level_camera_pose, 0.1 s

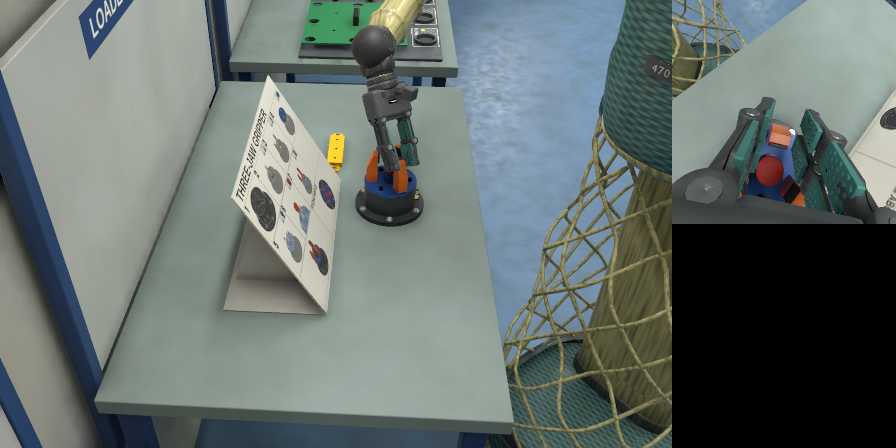R 129 802 1183, 25 83 -51, -90 0 -43, 30. Base. Camera 944, 0 63 77, 100 0 0
R532700546525583449410500457030 B500500500

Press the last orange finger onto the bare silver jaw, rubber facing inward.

R531693548525583449410501457070
